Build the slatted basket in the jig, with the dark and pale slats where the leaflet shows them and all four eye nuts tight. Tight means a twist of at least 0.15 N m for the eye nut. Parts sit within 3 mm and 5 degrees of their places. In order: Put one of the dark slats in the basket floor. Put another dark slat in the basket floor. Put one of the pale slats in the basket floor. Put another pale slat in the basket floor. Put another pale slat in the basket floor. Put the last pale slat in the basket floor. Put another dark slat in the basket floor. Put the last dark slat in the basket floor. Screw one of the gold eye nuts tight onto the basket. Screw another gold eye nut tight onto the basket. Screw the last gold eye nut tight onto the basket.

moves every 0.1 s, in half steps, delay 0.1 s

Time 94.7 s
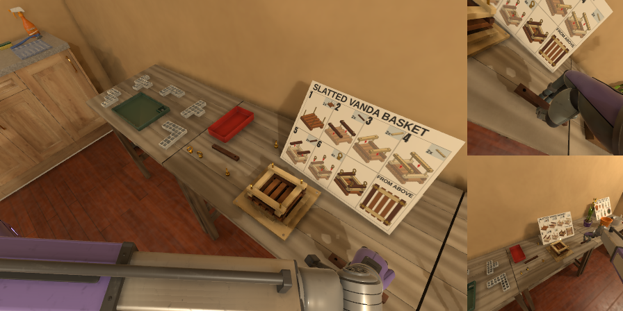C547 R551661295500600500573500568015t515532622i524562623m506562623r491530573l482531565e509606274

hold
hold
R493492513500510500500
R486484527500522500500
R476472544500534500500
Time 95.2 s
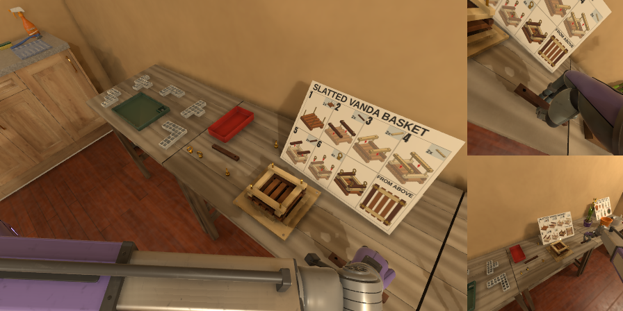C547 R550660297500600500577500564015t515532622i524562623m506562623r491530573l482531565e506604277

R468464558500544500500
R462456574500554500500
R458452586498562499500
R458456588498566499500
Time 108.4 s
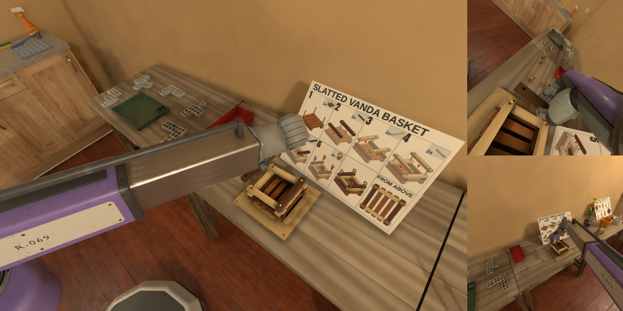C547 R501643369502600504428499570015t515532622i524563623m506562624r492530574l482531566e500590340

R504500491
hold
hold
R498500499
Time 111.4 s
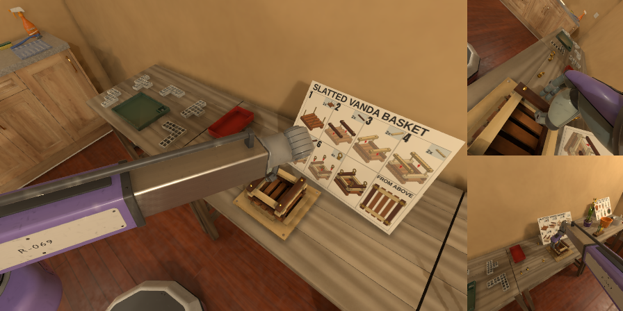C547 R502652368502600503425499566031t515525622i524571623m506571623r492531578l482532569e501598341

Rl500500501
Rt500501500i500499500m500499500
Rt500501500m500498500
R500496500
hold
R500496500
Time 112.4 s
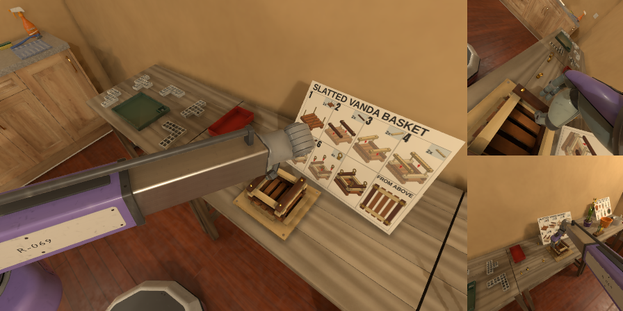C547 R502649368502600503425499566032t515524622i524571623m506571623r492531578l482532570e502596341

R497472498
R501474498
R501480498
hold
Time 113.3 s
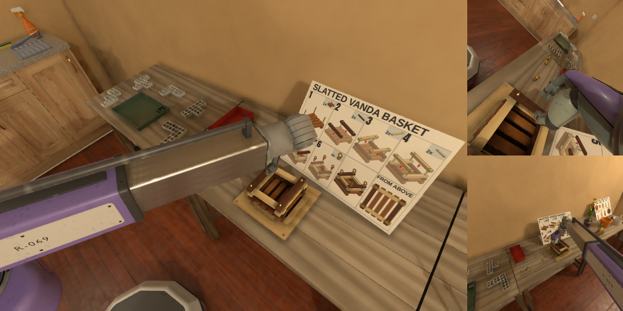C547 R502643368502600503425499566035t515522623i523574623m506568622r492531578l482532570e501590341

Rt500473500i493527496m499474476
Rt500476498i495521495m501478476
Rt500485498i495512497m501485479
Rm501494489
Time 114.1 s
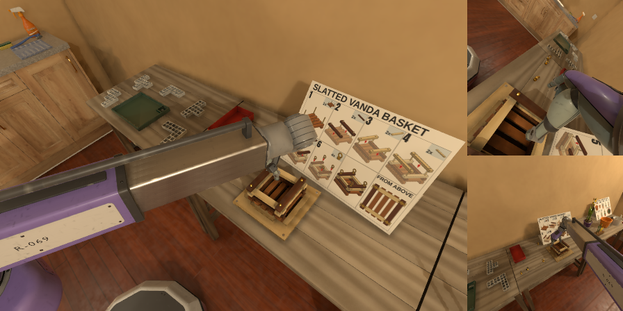C547 R502644368502600503426499567064t515490622i516603619m506536588r492531578l482532570e501590341

R448514544499516502500t500510500i499491503
R429520560499522502500t500510499i500491502
R416522568500524500500t500510496i500492500
R412520567500524500500t500511489i500491494
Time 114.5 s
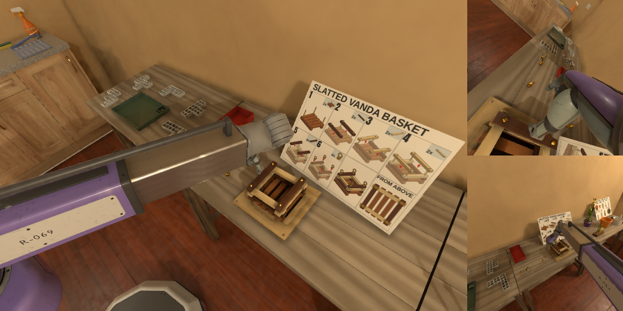C547 R490647379501600502435500576047t515502622i515593621m506536587r492531578l482532570e491593346

R412520564500524500500t500510486i500491488
R413520563500526500500t501509489i501490485
R416518562502526501500t501509492i501490489
R419518565502524501500t501510496i501490495
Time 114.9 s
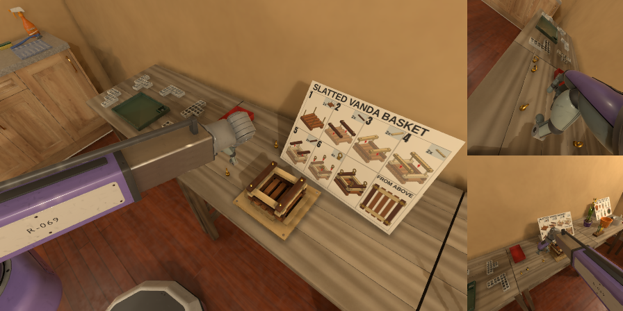C547 R469652394501600500451500587025t516517607i516578607m506536587r492531578l482532570e466597357

R419518565502524501500t501510497i501490498
R417516561502526501500t500504499i500497499m500500499
R417518561503526500500t501509497i502492496m500499496r500499496l501499498
R418520562503524500500t500499500i500498500m501500500r499500500l500500501
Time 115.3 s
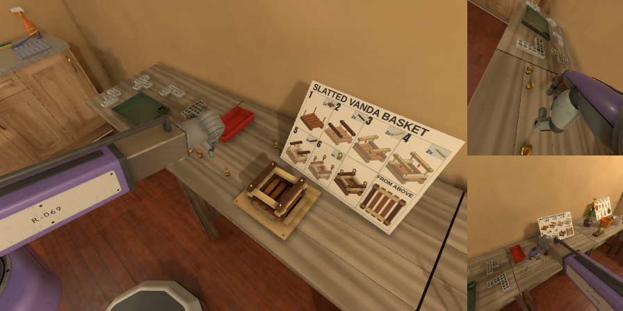C547 R451657408501600500469500595012t517526604i517570604m506536586r492531577l482532570e446601365

R421518561502524501500t500499500i500500501m500500501
R423514563502524501500t501504499i501494499m500500499r500500499l501500500
R434512554500520500500t500499500i500500501m500500501r501500500l501501501
R452508539500516500500t500502499i500497499r500500499l501500500
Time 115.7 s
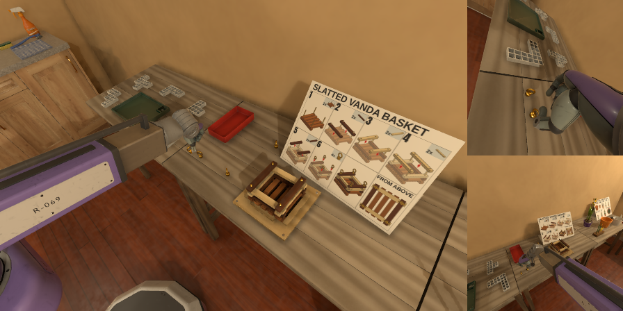C547 R437660420501600500483500599007t518529603i518566604m506536585r491531578l482532570e433603372

R471506523502510501500t500498501i499503501r500500501l500501501
R485502511
R495500504503502500500
R498498499
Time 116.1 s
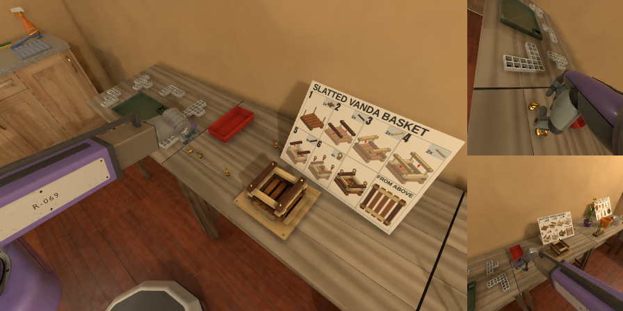C547 R431662424501600500490500599010t518527604i518568605m507536587r491531579l482533570e425605377

R500498497500500500500r500500499
hold
hold
R500510500
R500528503500504500500
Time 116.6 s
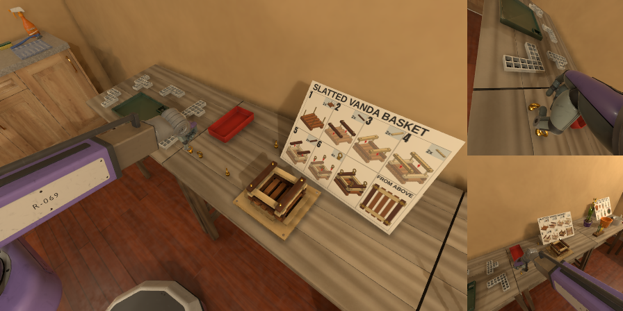C547 R431662424501600500490500599010t518527604i518568605m507536587r492531578l482533570e425605377

R499538504
R499538502
R500532500t500504500i501497500
R500532497t500505500i501496500
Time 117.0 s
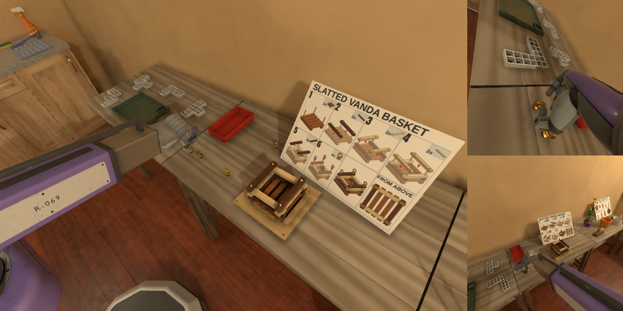C547 R431669425501600500491500600010t518527604i517568605m507536587r492531578l482533570e424611378

R500522497i501496500
Rt500503500i500495500
Ri500496499
Rt500502500
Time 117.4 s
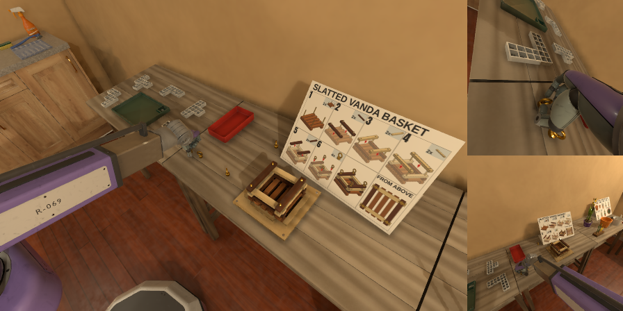C547 R431674425501600500491500600003t518532604i519563605m507536587r492531578l482533570e424615378

Rt500502500
Rt500503500i501497500
Rt500503500i501496500
Rt500504500i501496499
Ri500495499
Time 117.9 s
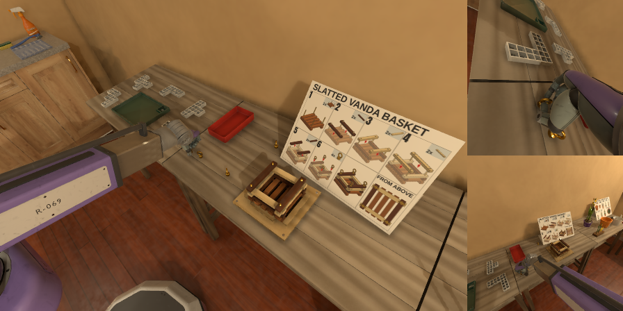C547 R431674425501600500491500600000t518536604i519559604m507536587r492531578l482533570e424615378

Rt500503500i500495499
Rt500503500
hold
Rt500503499
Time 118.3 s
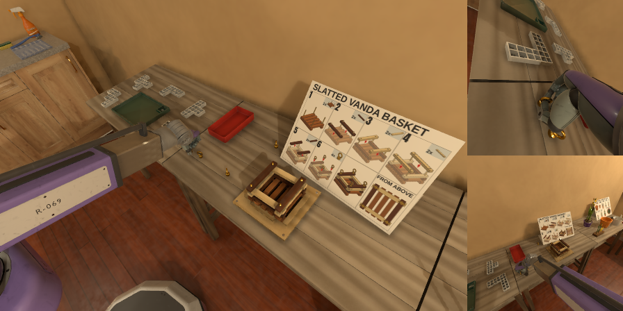C547 R431674425501600500491500600000t517540605i520553603m507536587r492531578l482533570e424615378

hold
Rt500503499
hold
Rt500499499i500499499
R501496498t501501498i501497497m500500498r500500498l501499499
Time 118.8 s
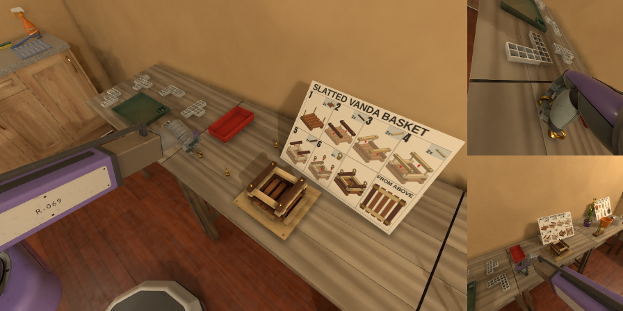C547 R431674425501600500491500600000t517541605i520553603m507536587r492531578l482533570e424615378

R501488498t501503497i501495496m500498496r500499496l501499496
R502476497i501496497m500498496r500499496
R501460496m500498496r500499496l502499496
R500452497m500498496r500499496l501500496
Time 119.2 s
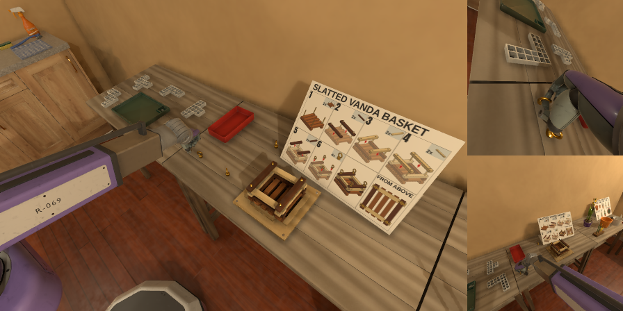C547 R431671425501600500491500600000t518541603i520551601m507534583r492530575l482532567e424613378

R500456500m500498496r500499496l501500496
R502470501m500499496r500499496l501499496
R500484500m500499496r500499496l501500497
Rm500499496r500499496
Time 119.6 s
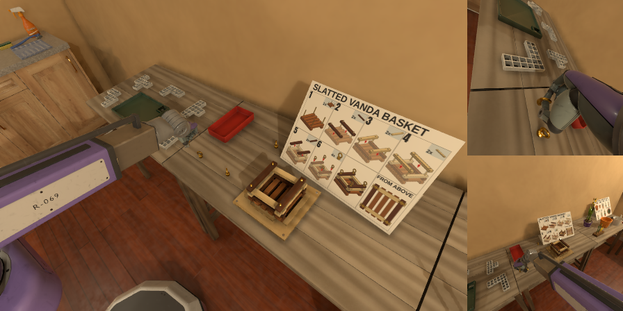C547 R431663425501600500491500600000t518541603i520551601m507532579r492529571l483531562e424606377

Rm500500497r500500496l500500499
Rm500500498l500500499
R509496491m500501498r500500497
R526492474500496503500m500501498
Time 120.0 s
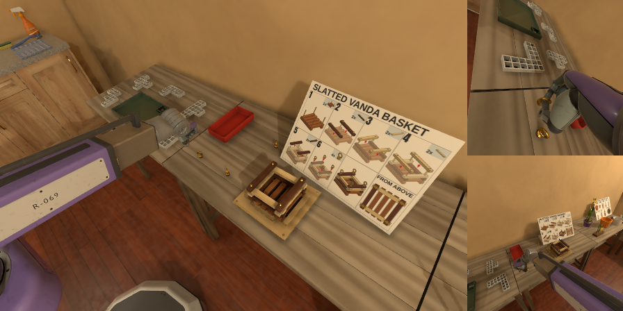C547 R431662425501600500491500600000t518541603i520551601m507532575r492529568l483531559e424605377

R543486454500490503500r500500497
R560480437500486500500
R569476424500486500500
R571476418500486500500
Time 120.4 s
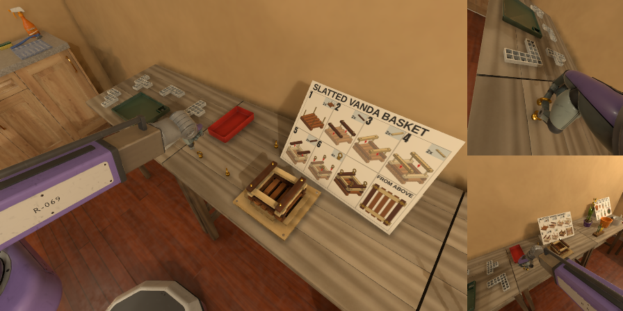C547 R440660417500600500485500599000t518541603i520551601m507533573r492529566l483531558e433603370

R570476420500486500500
R569476424498484499500
R572474424498484499500
R572474421497484500500
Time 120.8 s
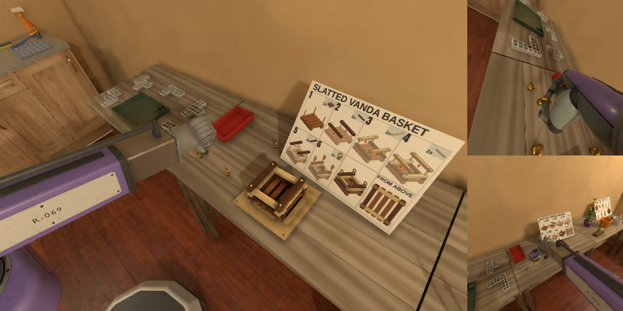C547 R455655400500600501475499597000t518541603i520551601m507533573r492529566l483531558e447599357

R570476420497484500500
R571480423497484500500
R572482424500486500500
R574482425500486500500
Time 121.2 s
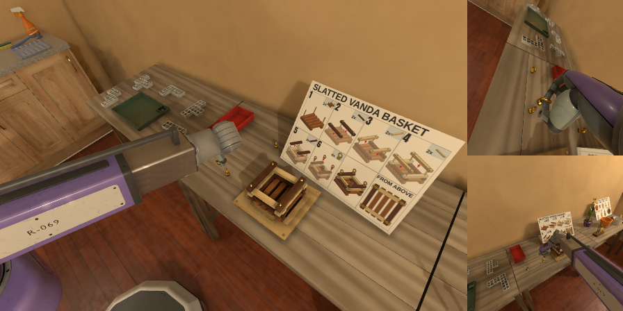C547 R470650384500600501464500593000t518541603i520551601m507533573r492529566l483531558e463595345

R572480424498484499500
R571480423497484500500
R566482429497486500500
R553486444497490500500
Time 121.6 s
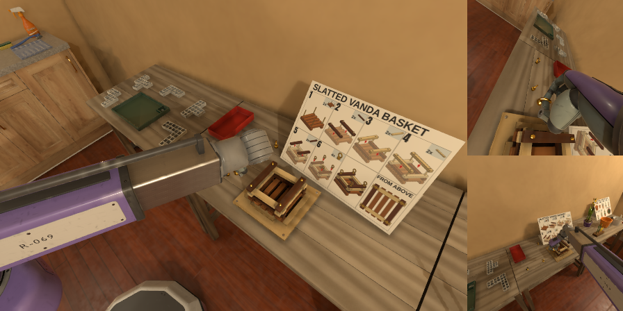C547 R486646368500600501454499589000t518541603i520551601m507533573r492529566l483531558e479592334

R535490461498494499500
R518494478498496499500
R509496491
hold
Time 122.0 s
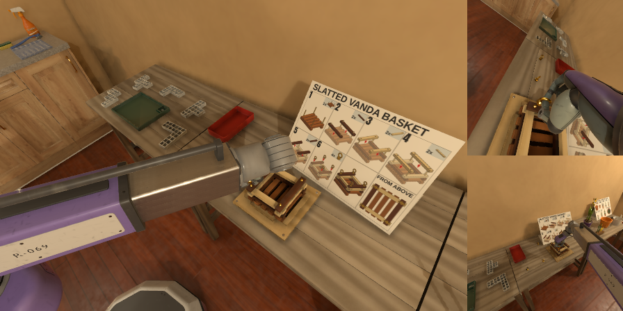C547 R494644359500600501449500586000t518541603i520551601m507533573r492529566l483531558e488591328

hold
R498498499
hold
R498504499
R498520503
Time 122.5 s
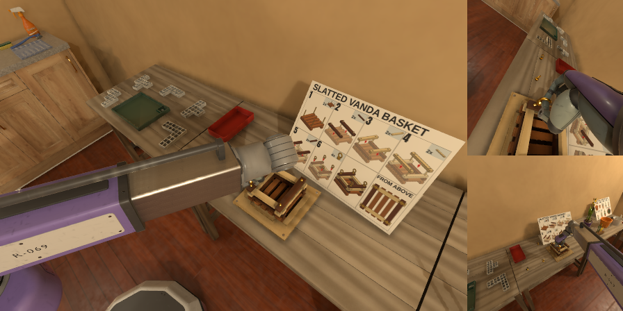C547 R494644359500600500449500586000t518541603i520551601m507533573r492529566l483531558e489591328

R498528506
R499524504
R499518502
R499510502
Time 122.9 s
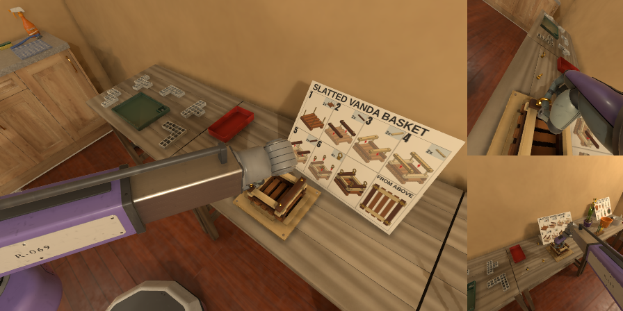C547 R494650360500600500449500586000t518541603i520551601m507533573r492529566l483531558e489596329

R498506503t500503499
Rm500500501r499501499l501500502
Rt501503498
Ri500497499
Rr500500498l501500501
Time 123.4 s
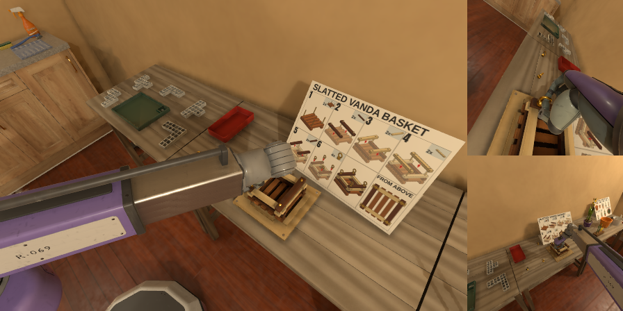C547 R494651360500600500449500586000t517540603i520551601m507533573r492529567l483531559e489596329

R498500499500512500500t501504499m500500502r500501500l501500502
R500500497500542500500m500501504r500500502l500500504
R500502497500572500500m500501505r500500504l500500506
R500500497500592500500m500501505
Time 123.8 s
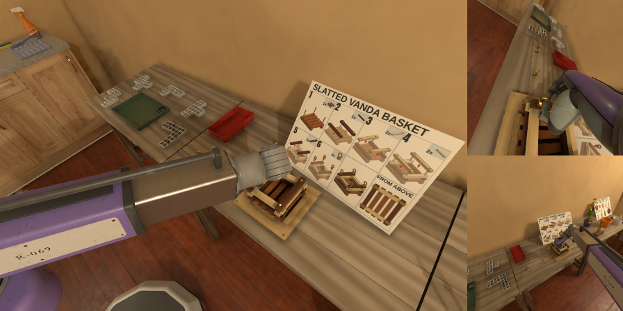C547 R494651360500600500467500594000t517540603i520550601m507533576r492530569l483531561e486596327

R500500497501602498500r499501502l500501504
R500500497501608498500m500501503r499501501
R498500496501608498500
R497502498500602497500
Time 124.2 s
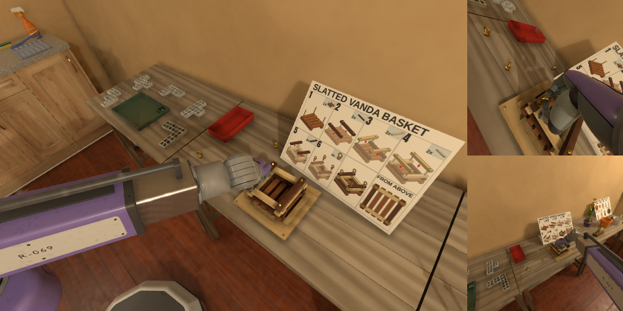C547 R494651359499600500549501587000t516540603i520550601m507534581r491530573l482531565e462595323

R496502499500598497500
R497500500501596498500l501500501
R497502500501594498500
R497502500498598499500
